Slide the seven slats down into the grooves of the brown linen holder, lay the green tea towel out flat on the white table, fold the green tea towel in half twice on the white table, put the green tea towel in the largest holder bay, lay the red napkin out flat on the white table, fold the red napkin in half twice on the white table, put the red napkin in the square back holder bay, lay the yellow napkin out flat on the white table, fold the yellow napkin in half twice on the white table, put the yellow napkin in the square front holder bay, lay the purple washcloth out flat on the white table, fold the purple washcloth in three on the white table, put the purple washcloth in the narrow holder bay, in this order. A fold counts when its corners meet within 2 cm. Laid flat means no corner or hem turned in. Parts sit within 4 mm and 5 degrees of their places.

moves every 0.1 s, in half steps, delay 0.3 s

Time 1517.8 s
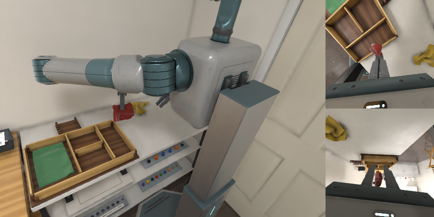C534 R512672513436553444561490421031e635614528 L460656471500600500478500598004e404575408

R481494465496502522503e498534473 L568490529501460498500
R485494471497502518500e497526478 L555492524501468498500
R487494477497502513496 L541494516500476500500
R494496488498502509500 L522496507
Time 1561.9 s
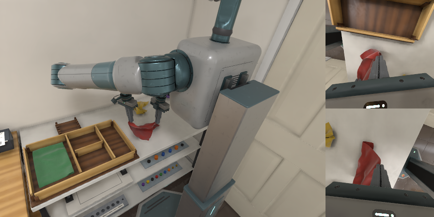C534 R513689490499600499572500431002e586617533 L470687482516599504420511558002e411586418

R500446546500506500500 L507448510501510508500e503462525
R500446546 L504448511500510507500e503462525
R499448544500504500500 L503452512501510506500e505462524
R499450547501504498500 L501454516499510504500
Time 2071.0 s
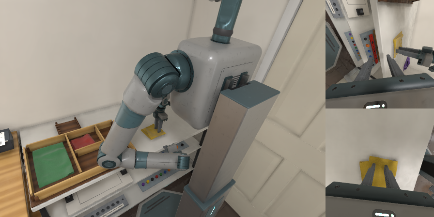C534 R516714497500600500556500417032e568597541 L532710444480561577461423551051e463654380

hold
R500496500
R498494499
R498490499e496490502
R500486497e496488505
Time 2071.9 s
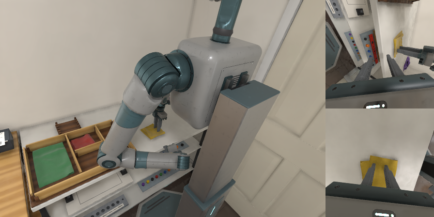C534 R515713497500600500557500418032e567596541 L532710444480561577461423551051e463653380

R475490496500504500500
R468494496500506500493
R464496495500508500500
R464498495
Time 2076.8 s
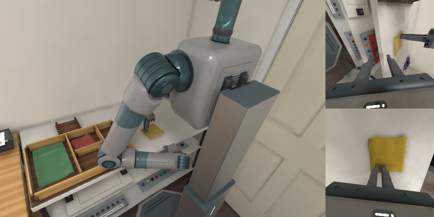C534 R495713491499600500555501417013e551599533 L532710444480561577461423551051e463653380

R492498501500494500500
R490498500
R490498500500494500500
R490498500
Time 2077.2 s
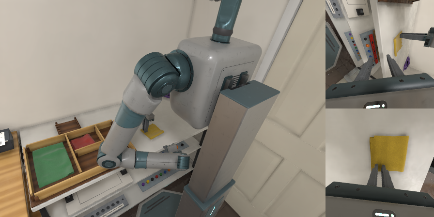C534 R493713491500600500558500418013e550598532 L532710444480561577461423551051e463653380

R493498500499496502500
R494498501
R497498500500498500500
hold
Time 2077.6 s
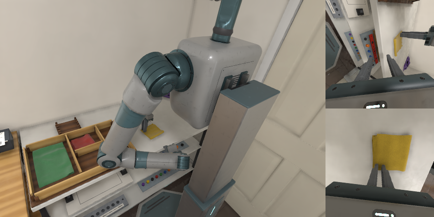C534 R492713491500600500560500420013e548597532 L532710444480561577461423551051e463653380

hold
hold
R504496498
R504492498
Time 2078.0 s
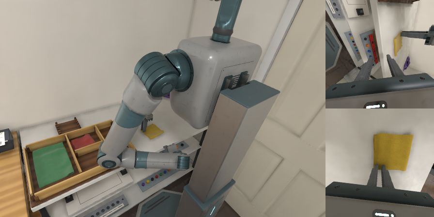C534 R491713491500600500561500421013e548597532 L532710444480561577461423551051e463653380

R504486498
R504482498
R505480496
R508480496
R514482498
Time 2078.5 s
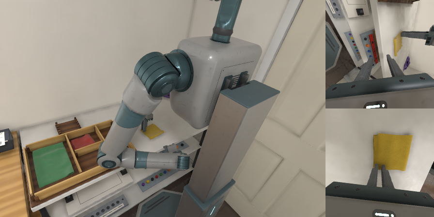C534 R491713491500600500561500421013e548597532 L532710444480561577461423551051e463653380

R524484498500498500497
R540488498500496500500
R554490496500494500500
R560492493500494500500
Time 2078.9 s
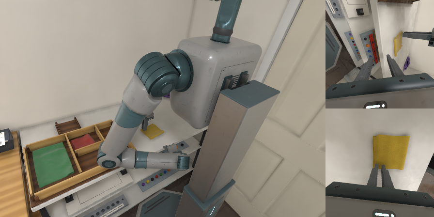C534 R492710491500600500561500421013e549595533 L532710444480561577461423551051e463653380

R563492493500494500500e534490521
R563492493500494500500
R565490494500494500497
R563492493500494500500
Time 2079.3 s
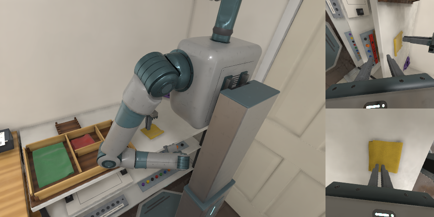C534 R500708491499600500563500423009e554594536 L532710444480561577461423551051e463653380

R562494495500494500500
R553498493500494500500
R545500494
R532504494500496500500
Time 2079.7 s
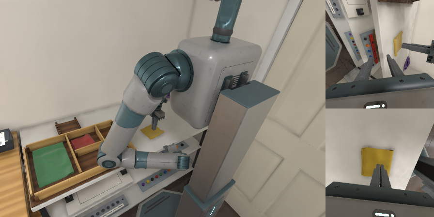C534 R510707490499600500566501425003e560592540 L532710444480561577461423551051e463653380

R526508495
R518510496
R512512497501498498500
R507512498
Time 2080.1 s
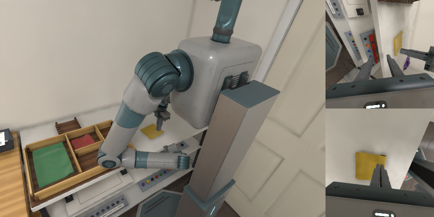C534 R517707489499600500568501427003e566593542 L532710444480561577461423551051e463653380

R503512500
R500510500
R500510500
R500510497
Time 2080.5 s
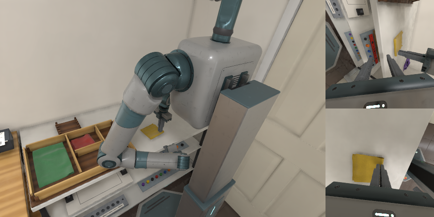C534 R520709489499600500569501427003e567594542 L532710444480561577461423551051e463653380

R501510498e510516497
R500508497e517520498
R500506500e520520497
R496502502e512512497
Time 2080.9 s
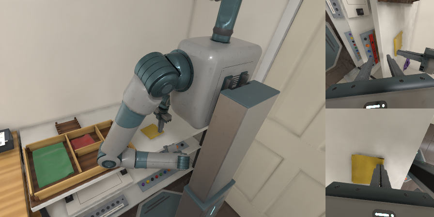C534 R520711489500600501569501428003e567596541 L532710444480561577461423551051e463653380

R496502502500500500500
R494500501
R493500502
hold
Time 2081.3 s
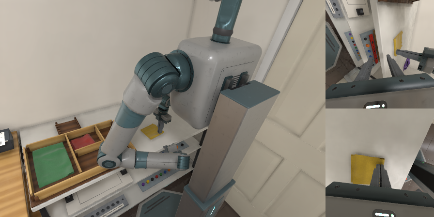C534 R520712489500600500569501428003e569599540 L532710444480561577461423551051e463653380

R495498504
R496498502
hold
R498500499
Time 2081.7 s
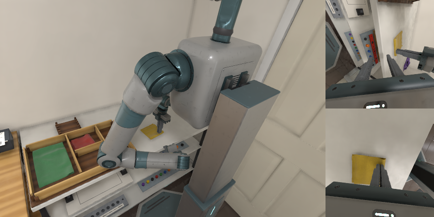C534 R519712490500600500569500428003e569599540 L532710444480561577461423551051e463653380

hold
hold
hold
R501496498
R500492497
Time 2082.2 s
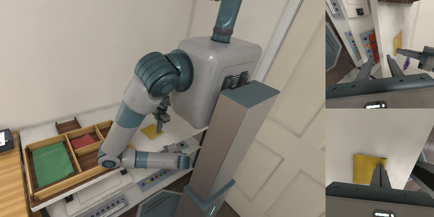C534 R518713490500600500569500428003e568599540 L532710444480561577461423551051e463653380

R500486497
R500484497
R500482497
R499482494
R500484490
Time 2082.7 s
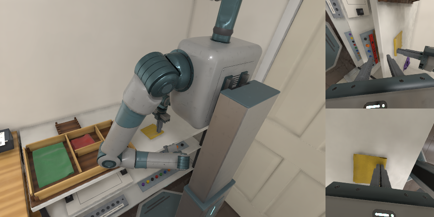C534 R518711490500600500569500428003e568598540 L532710444480561577461423551051e463653380

R503486482
R506492469
R510496457
R512500451
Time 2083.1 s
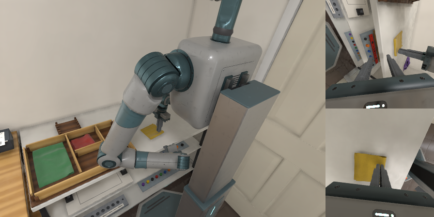C534 R518709489500600500569500428003e568597541 L532710444480561577461423551051e463653380

R514502453
R511506463
R508508476
R505512486
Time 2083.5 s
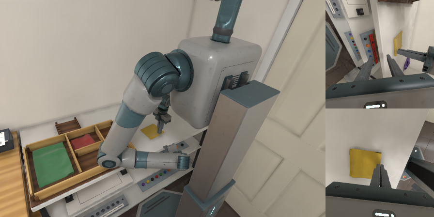C534 R519708483500600500569500428003e567599539 L532710444480561577461423551051e463653380

R503512492
R501512496
R500510497
R498508499
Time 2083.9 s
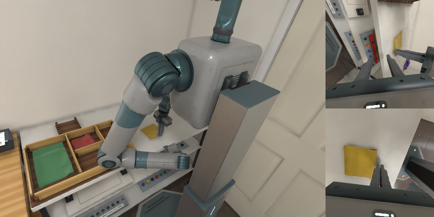C534 R521710479500600500569500428003e566602538 L532710444480561577461423551051e463653380

R496504502
R496502505e495492504
R494500508
R491500508
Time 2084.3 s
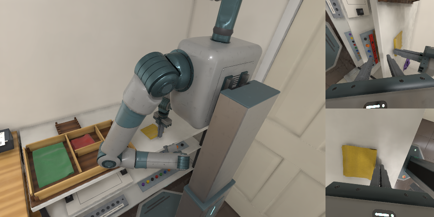C534 R520712479500600500569500428003e566604537 L532710444480561577461423551051e463653380

R491498508499500502500
R491498508
R493498510
R492498507500500500500
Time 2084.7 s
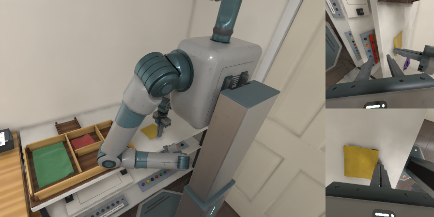C534 R519712480500600500569500428003e565603537 L532710444480561577461423551051e463653380

R495500504
hold
hold
hold
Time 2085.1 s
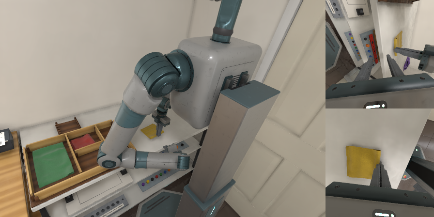C534 R518712482499600500569500428003e565602537 L532710444480561577461423551051e463653380

R500494500
R500490500
R502484501
R503482500
R503480500
